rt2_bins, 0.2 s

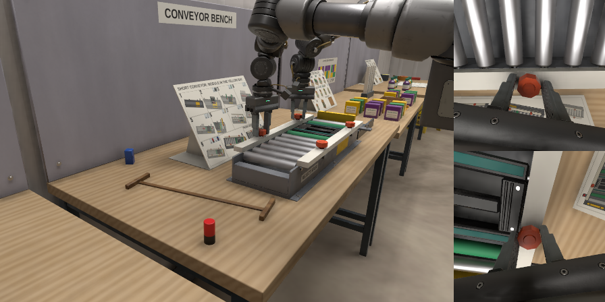R 626 -206 935, 0 0 -100, 86 51 0, 33. L 595 93 935, 0 0 -100, 14 99 0, 41. Base. Camera 6 923 1214, 63 -70 -33, -74 -67 1

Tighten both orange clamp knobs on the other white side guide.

0 128 128 128 128 128 129 255 128 128 128 129 128 129 252 128 128 128
